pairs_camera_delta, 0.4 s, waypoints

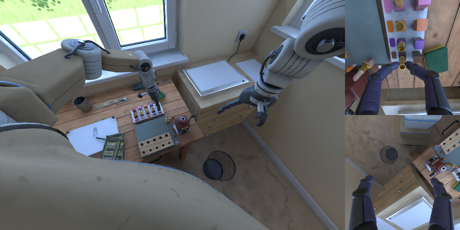R 255 9 440, 0 54 84, -93 -31 20, 126, tips 0 -74 146, 0 74 147. L -96 -70 746, 11 50 86, -36 -79 50, 11, tips 0 13 146, 0 -14 147. Base. Camera 675, 0 -54 -84

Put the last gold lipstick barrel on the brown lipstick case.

R: position x=+0 y=+0 z=+0 rotation rx=+0.1 ry=+0.0 rz=+0.0 | L: position x=+0 y=+1 z=+1 rotation rx=+0.0 ry=+0.1 rz=+0.0 grip=-11 thumb thumb_x=+0 thumb_y=-5 thumb_z=-2 index index_x=+0 index_y=+7 index_z=-2 | base forward=+0 left=+0 turn_left=+0.0
